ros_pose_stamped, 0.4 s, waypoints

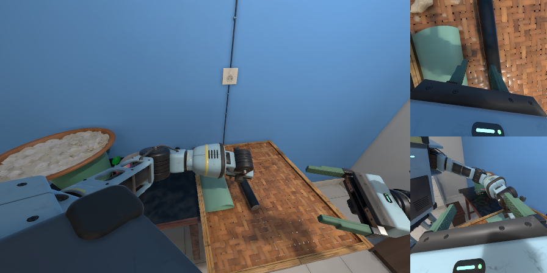R 465 -48 372, -32 95 -7, 93 32 20, 110. L 613 191 110, 38 16 -91, 41 -91 0, 49. Camera 153 52 655, 67 49 -55, 59 -81 0
right_pose: {position: {x: 0.4648, y: -0.0477, z: 0.3722}, orientation: {x: -0.366, y: -0.632, z: -0.452, w: 0.511}}
right_gripper: {position: 0.1100}
left_pose: {position: {x: 0.6126, y: 0.1909, z: 0.1103}, orientation: {x: -0.956, y: -0.204, z: -0.208, w: 0.042}}
left_gripper: {position: 0.0490}

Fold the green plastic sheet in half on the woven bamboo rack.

right_pose: {position: {x: 0.4647, y: -0.0475, z: 0.3722}, orientation: {x: -0.366, y: -0.633, z: -0.452, w: 0.511}}
left_pose: {position: {x: 0.5788, y: 0.2264, z: 0.1161}, orientation: {x: -0.978, y: -0.032, z: -0.205, w: 0.006}}
left_gripper: {position: 0.0445}
